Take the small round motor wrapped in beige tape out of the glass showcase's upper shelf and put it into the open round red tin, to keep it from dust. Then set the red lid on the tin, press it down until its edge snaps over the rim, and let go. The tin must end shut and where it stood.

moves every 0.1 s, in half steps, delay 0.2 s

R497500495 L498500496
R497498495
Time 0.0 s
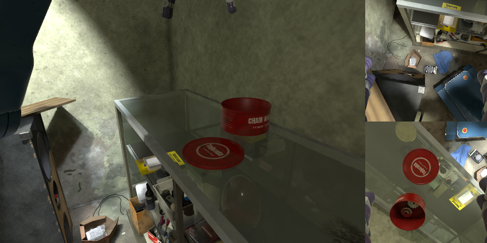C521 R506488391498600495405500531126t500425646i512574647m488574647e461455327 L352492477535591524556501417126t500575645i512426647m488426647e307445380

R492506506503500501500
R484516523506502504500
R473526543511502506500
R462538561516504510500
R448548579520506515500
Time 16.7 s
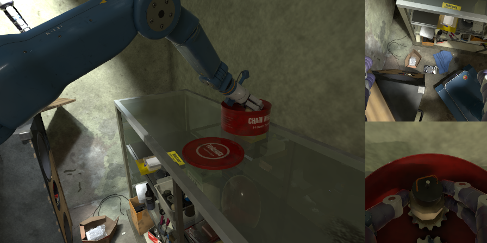C521 R557567447565563543555500417035t500473645i512523646m488528646e480487360 L352492477535591524556501417126t500575645i512426647m488426647e307445380

Rt500497500i500503500m500503500
Rt500496500i500506500m500505500
Rt500494500i500511501m500506500
Rt500494500m500503500
Rt500497500i500506500
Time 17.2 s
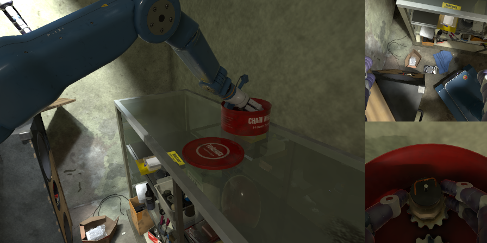C521 R557570447565562543556500417042t500469645i512526646m488531646e480488361 L352492477535591524556501417126t500575645i512426647m488426647e307445380

R494494487i500502500
R494478487
R494460487
R494454487
R492456488
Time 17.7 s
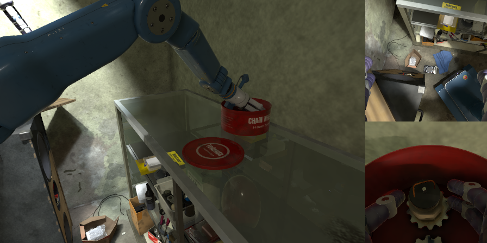C521 R557569447565563543555500417053t500464645i512534646m488534646e480488360 L352492477535591524556501417126t500575645i512426647m488426647e307445380

R492474488
hold
hold
hold
hold
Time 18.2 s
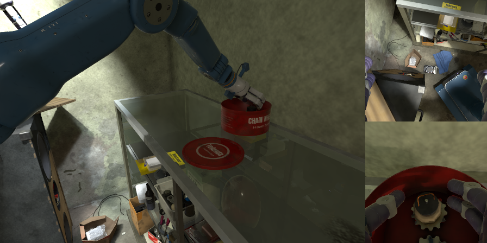C521 R557560447565563543555500417053t500464645i512534646m488534646e479484358 L352492476535591524556501417126t500575645i512426647m488426647e307445380

hold
R494496487 L497496495
R494488487e493512538 L498488496e519504546
R494478487e493500538 L498476496e520490548
R494466487e492488539 L498462496e520476548
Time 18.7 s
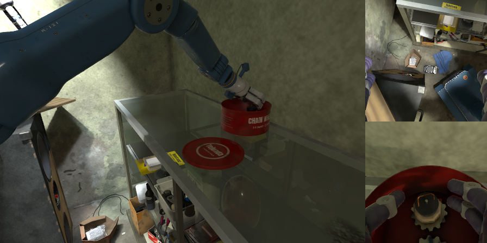C521 R557560447565563543556500417053t500464645i512534646m488534646e479484358 L352492477535591524556501417126t500575645i512426647m488426647e307445380

R494454487e492480539 L497452495e520470548
R494444487e491474537 L497442495e523470549
R494448487e491476537 L498446496e523470549
R494452487e492478539 L498450496e523470549
R496460486e492482541 L498458496e521472550
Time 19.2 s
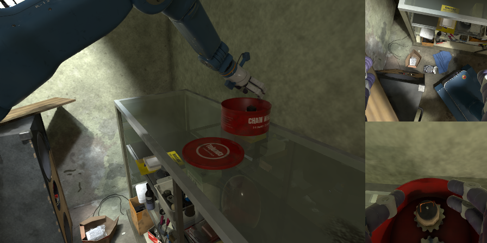C521 R557550447565562543556500417053t500464645i512534646m488534646e479475357 L352482477535591524556501417126t500575645i512426647m488426647e307436380

R496460486e492482541 L498458496e520472548
R493458485e492480541 L497456495e521472550
R493458485e491480542 L497456495e521472550
R493458485e491482544 L497456495e521472550
R494458487e491482544 L497456495e522472552
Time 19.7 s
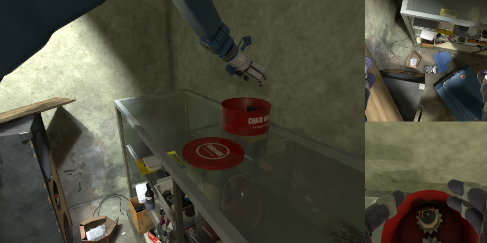C521 R557540447565563543556500417053t500464645i512534646m488534646e479463356 L352472477535591524556501417126t500575645i512426647m488426647e307425380

R494456487e491480544 L498452496500500500500e522472552
R494460487e491482544 L498456496e522474552
R493462485e491484544 L498458496e522472552
R493460485e491482544 L499458494e522472552
R495460485e491484544 L497456495e522474552
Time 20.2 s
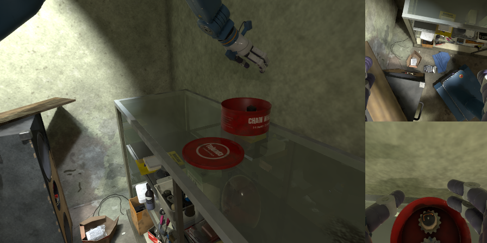C521 R557527447565563543556500417053t500464645i512534646m488534646e479452356 L352459477535591524556501417126t500575645i512426647m488426647e307414380

R496458486e490484544 L497456495e522474552
R496464486e490486546 L497462495e522474552
R493476485e492492550 L497472495e521476550
R493488485 L497482495e521490550
hold
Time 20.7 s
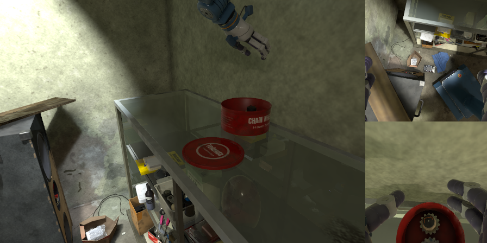C521 R557517447565563543556500417053t500464645i512534646m488534646e479441356 L352450477534591524556500417126t500575645i512426647m488426647e307403380

hold
hold
L497490495
R492500484499500498500
R490504478495496498500t500503500i500497500m500497500
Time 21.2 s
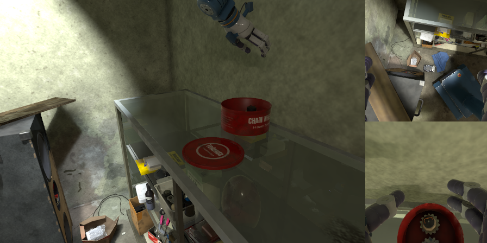C521 R557516447565563543556500417053t500464645i512534646m488534646e479439357 L352449477534591523556500417126t500575645i512426647m488426647e307400380

R486512469488492497500t500501500i500499500m500499500
R478520457482486495500t500503500i500498500m500498500
R471526447476482491500t500500501i500500501m500500501
R468528440472478491500t500503500i500497500m500497500
R467530438472476491500t500500501i500499500m500499500
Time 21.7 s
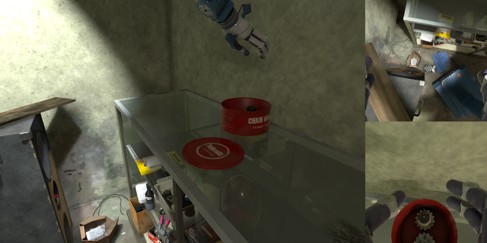C521 R555517445564564543559495420050t500466645i512533646m488533646e480438354 L352448477534591524556500417126t500575645i512426647m488426647e307400380

R468530440472476491500t500501500
R470532439471476489500i500499500
R467532438471476489500m500499500
R467532438471476489500t500501500
R467532438471476489500t500504499i500498499m500497499
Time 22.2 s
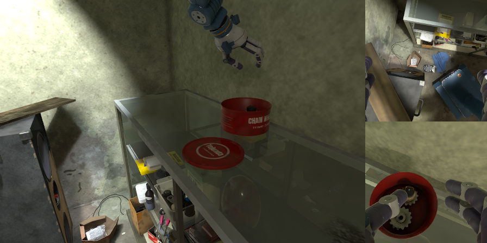C521 R548524434561568541573472438047t500467646i512531647m488531647e485439341 L352448477534591524556500417126t500575645i512426647m488426647e307400380

R469532437472478487500t500502500i500499500m500498500
R468534435472478487500t500503500i500497500m500498500
R468534435472476487500t500501500i500499500
R468534435472476487500i500499500
R467534434472478487500i500499500m500499500
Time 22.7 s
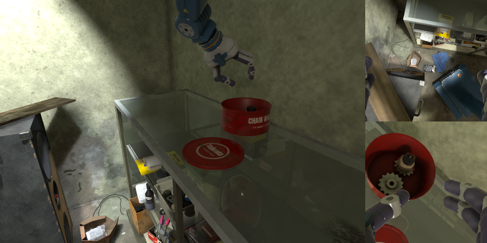C521 R538534420560570538580450467042t500470645i512529646m488529646e491447327 L352448477534591524556500417126t500575645i512426647m488426647e307400380

R467532434472478487500
R467532432471478485500t500501500i500499500m500499500
R466530430470478483500t500503500i500498500m500498500
R464532431470478483500t500501500
R458542438471478489500t500503500i500498500m500498500
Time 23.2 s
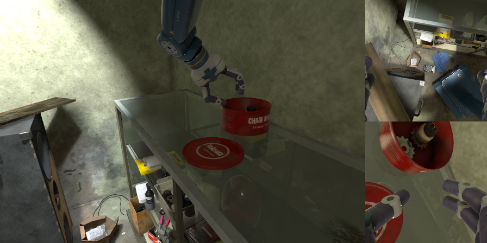C521 R529543410561572534577437495040t500471645i512528646m488528646e496463314 L352448477534591524556500417126t500575645i512426647m488426647e307400380

R470498443476478476500t500500501i500499500
R468528440479482492500t500500501
R476526452483488497500t500499500
R506464471496492482500
R497488475497494497500
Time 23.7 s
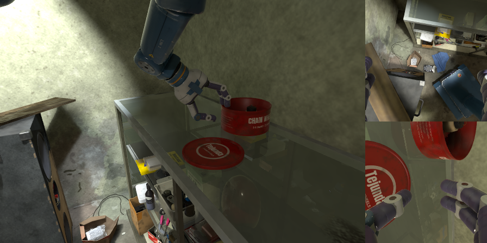C521 R518553400565570530565429527036t500473646i512526646m488526646e496473310 L352448477534591524556500417126t500575645i512426647m488426647e307400380

R515464480503498492500
R502510466496502506500
R515464480504500494500
R497510469497500508500
R513462481504500494500
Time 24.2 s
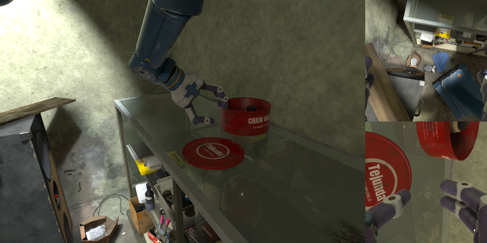C521 R517554399567568529561427532036t500473646i512526646m488526646e497471312 L352448477534591524556500417126t500575645i512426647m488426647e307400380

R499510465497502508500
R516462482506500493500
R500510467498500505500
R515464480503498492500
R498510468496500506500
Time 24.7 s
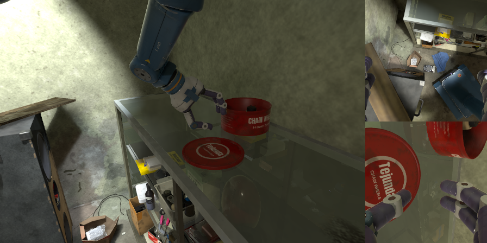C521 R517554399567568529560427531036t500473646i512526646m488526646e496472311 L352448477534591524556500417126t500575645i512426647m488426647e307400380

R515462480504500494500
R498510466497500508500
R515464480504500494500
R502508466498502505500
R515460480505500491500
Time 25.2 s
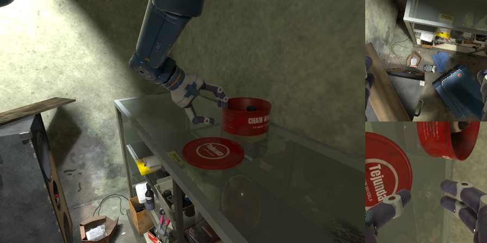C521 R517552400568567530559426531036t500473645i512526646m488526646e496472310 L352448477534591524556500417126t500575645i512426647m488426647e307400380

R497510469496500506500
R513464481504498494500
R498510468496500506500
R514464478504500494500
R498510468496500506500
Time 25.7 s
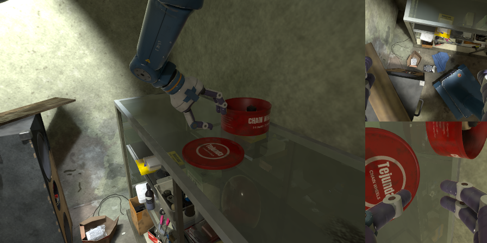C521 R517553399567568530560427532036t500473645i512526646m488526646e496472311 L352448477534591524556500417126t500575645i512426647m488426647e307400380

R516462482504498494500
R498510468496500506500
R515464480506500493500
R510524460498502505500
R517542466502500508500
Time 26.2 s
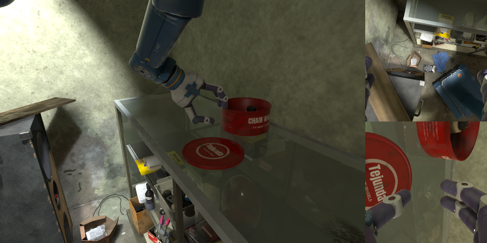C521 R517553399567568530561427532036t500473645i512526646m488526646e496472311 L352448477534591524556500417126t500575645i512426647m488426647e307400380

R520566471502496508500
R521560493
R514556496501496502500 L498494496
R504544498
R501522493
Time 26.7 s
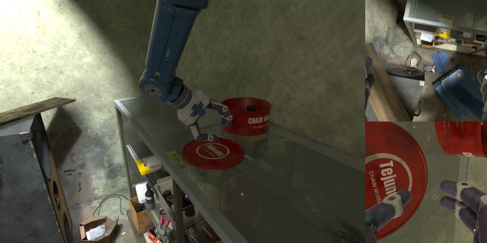C521 R520566397564570531563428531036t500473645i512526646m488526646e497465323 L352448477534591524556501417126t500575645i512426647m488426647e307400380

hold
R495496480
R483496473t500494502
R468494468t500493502
R457494465t500492502
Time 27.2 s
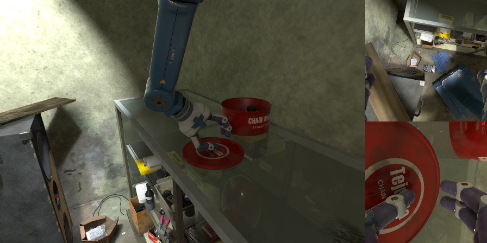C521 R520573399564570532562429532031t500477644i512526646m488526646e495461337 L352448477534591524556500417126t500575645i512426647m488426647e307400380

R454494462t500491502
R452496458t500490502
R453498460t500490502
R456498461t500489502
R462498465
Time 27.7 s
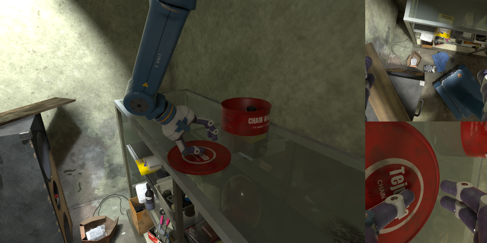C521 R510573393564570532562429532032t500477645i512526646m488526646e496463334 L352448477534591524556500417126t500575645i512426647m488426647e307400380

R471498469t500488502
R483498477498500501500t500487502
Rt500486502
R502490486t500485503
R505480487t500485503
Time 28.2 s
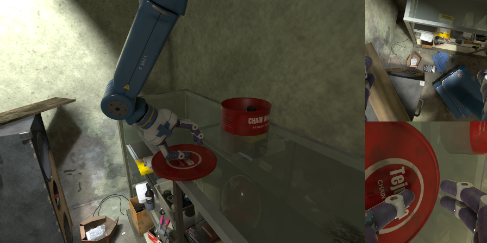C521 R499573388564570532562429532032t500477644i512526646m488526646e495463339 L352448477534591524556500417126t500575645i512426647m488426647e307400380

R509466485t500486503
R510452482499502498500
R508458483t500499500
R508474483t500508498
Rt500510498
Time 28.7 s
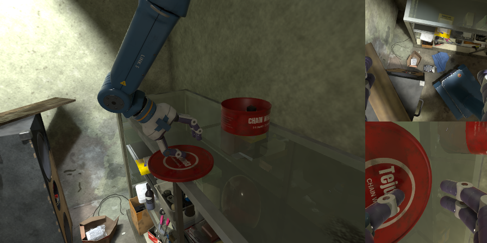C521 R498568388564571531563429532046t500462647i512526646m488526646e497466325 L352448477534591524556500417126t500575645i512426647m488426647e307400380

hold
Rt500504499
Rt500502500
hold
R508490479
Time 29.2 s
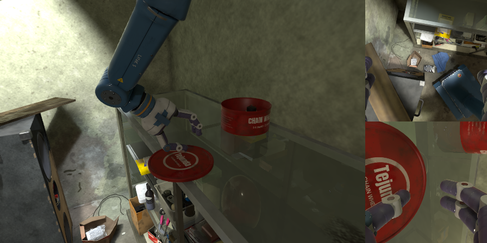C521 R499566388564570531562429532037t500472645i512526646m488526646e497468321 L352448477534591524556500417126t500575645i512426647m488426647e307400380

R508490479
hold
hold
hold
R487494477503502497500
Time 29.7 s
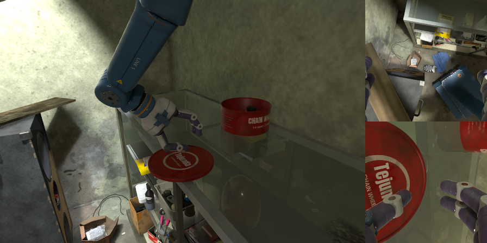C521 R499566387564570531562429532036t500473646i512526646m488526646e497470318 L352448477534591524556500417126t500575645i512426647m488426647e307400380

R467498471505502491500
R445504470505504487500
R433508474506506484500
R427510474506506484500
R426510472508508483500
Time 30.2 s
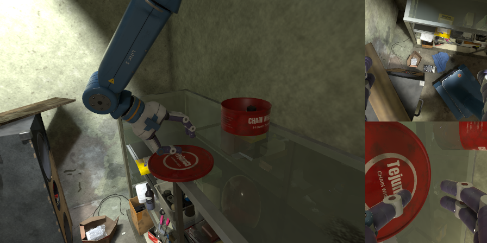C521 R493566384569565532559424528036t500473646i512526646m488526646e493461344 L353448476534591524556501417126t500575645i512426647m488426647e307400380

R429508469507508481500
R432512467508508479500
R435520468510508473500
R444532475512508468500
R461538483512506468500
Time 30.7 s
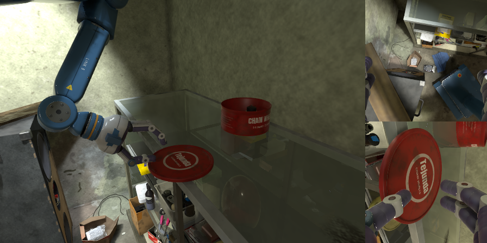C521 R475568378579552532548415520036t500473646i512526646m488526646e443473400 L352448477534591524556501417126t500575645i512426647m488426647e307400380

R482540489511504471500
R500538496508502474500
R515532500508502479500
R527522505506500484500
R534514507504500489500
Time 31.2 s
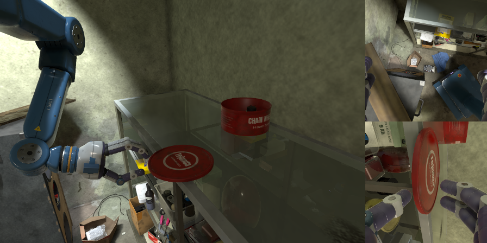C521 R467577375590527533526404509036t500473646i512526646m488526646e417498402 L352448477534591524556500417126t500575645i512426647m488426647e307400380

R534508507501500493500
R527504505
R513502500501500497500
hold
hold
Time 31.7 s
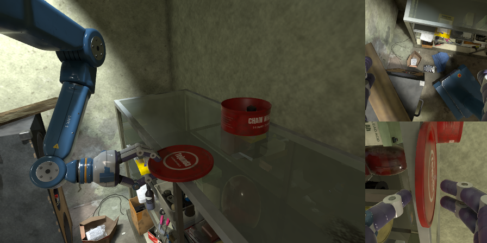C521 R475580377593518533517402507036t500473646i512526646m488526646e430504399 L352448477534591524556500417126t500575645i512426647m488426647e307400380

R497498497t500505500i500496500m500496500
hold
Rt500505500i500496500m500496500
Rt500505500i500496500m500496500
Rt500505500i500496500m500496500
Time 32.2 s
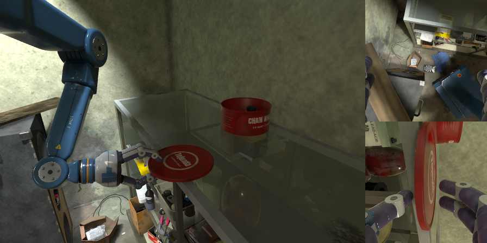C521 R476580378593517533516401506030t500476646i512523646m488523646e431504399 L352448477534591524556500417126t500575645i512426647m488426647e307400380

Rt500505500i500496500m500496500
Rt500505500i500496500m500496500
Rt500505500i500496500m500496500
Rt500505500i500496500m500496500
Rt500505500i500496500m500496500
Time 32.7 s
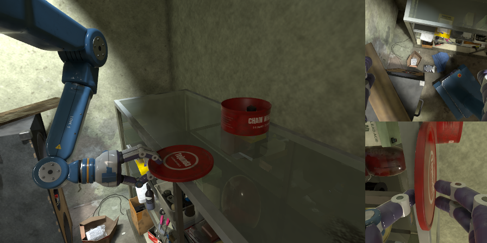C521 R476580378593517533516401506017t500483646i512518646m488518646e431504399 L352448477534591524556500417126t500575645i512426647m488426647e307400380

Rt500505500i500496500m500496500
Rt500505500i500496500m500496500
Rt500505500i500496500m500496500
Rt500504500i500496500m500496500
Rt500500499i500498500m500500501
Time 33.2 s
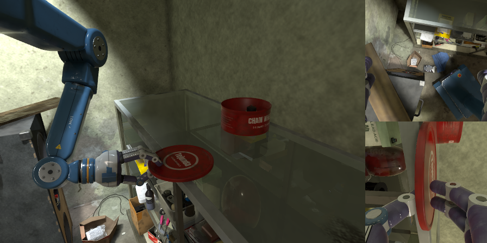C521 R476580378593517533516401506004t500491646i512512646m488512646e431504399 L352448477534591524556500417126t500575645i512426647m488426647e307400380

Rt500506497i500496498m500496498
Rt500512494i500492496m500492496
Rt500516492i500489495m500488494
Ri500489495
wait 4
R497502497
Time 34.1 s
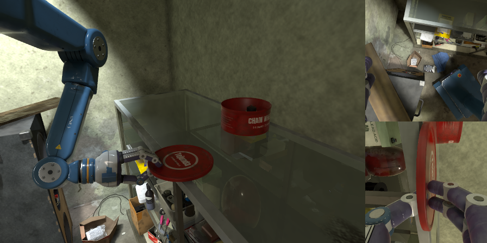C521 R476580378593517533516401506000t500494645i512510646m488510646e431505399 L352448477534591524556500417126t500575645i512426647m488426647e307400380

hold
R497502497
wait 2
R501484497504500494500
R507466501505500487500
R518442511507498481500
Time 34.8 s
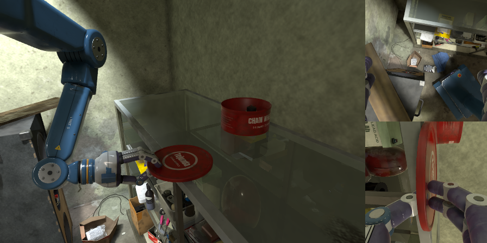C521 R475581378593517533516401506000t500494645i512510646m488510646e430505399 L352448477534591524556500417126t500575645i512426647m488426647e307400380

R531422523507498481500
R539410533506498484500
R543410537505498487500
R552420547504496489500
R562436558505496491500
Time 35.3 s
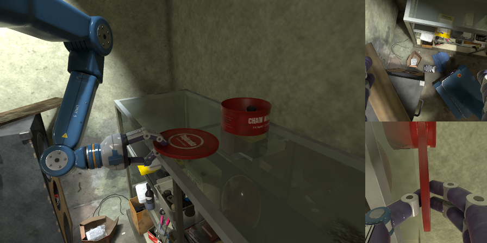C521 R480567382594504535504400502000t500495644i512510646m488510646e436496401 L352448477534591524556500417126t500575645i512426647m488426647e307400380

R573460568504494494500
R578482574503494497500
R580494578501492497500
R580498578499492498500
R580500578499492498500
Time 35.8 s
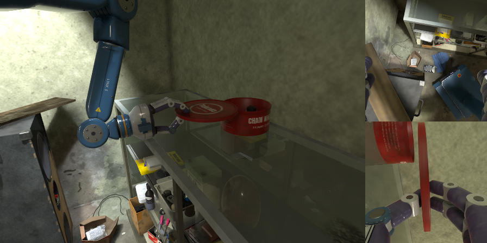C521 R495552397592496538497400498000t500495644i512510646m488510646e456477395 L352448477535591524556500417126t500575645i512426647m488426647e307400380

R578502579500492500500
R577502577
R571502569500494500500
R557500557500494500500
R540500539498494501500
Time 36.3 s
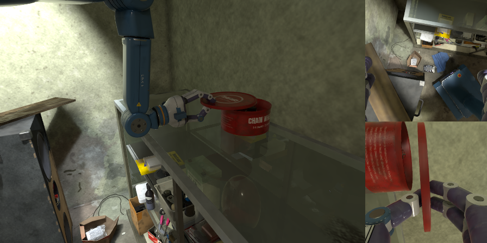C521 R517552420590495543495400497000t500495644i512510646m488510646e466473388 L352448477534591524556500417126t500575645i512426647m488426647e307400380

R520500519
R505500502
hold
R500498496
R500500496
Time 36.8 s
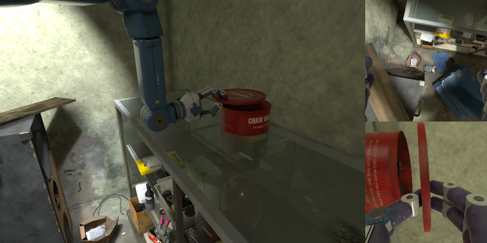C521 R526552430589495546495400498000t500495644i512510646m488510646e468475386 L352448477534591524556500417126t500575645i512426647m488426647e307400380

R500514496
R500530496
R500534496t500513494i500488495m500488495
R499526494t500510495i500491496m500491496
R497514495t500503499i500497499m500497499
Rt500499500i500501500m500501500
